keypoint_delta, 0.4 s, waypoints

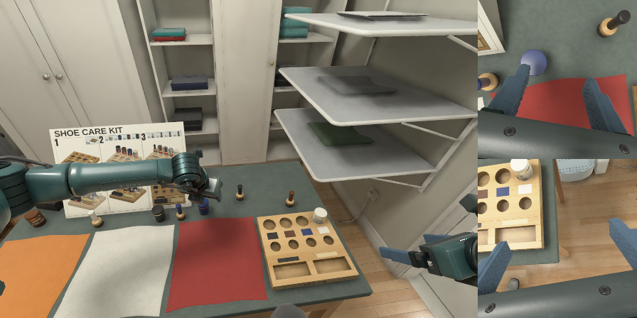R 369 423 237, -16 79 60, 97 0 25, 110. L -95 488 437, 11 90 43, 97 -1 -23, 60. Base. Head 12 38. Camera 1438, 0 62 79, 100 0 0

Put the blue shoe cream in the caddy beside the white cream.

R500500500 L464515501500500499500499499 B500500500
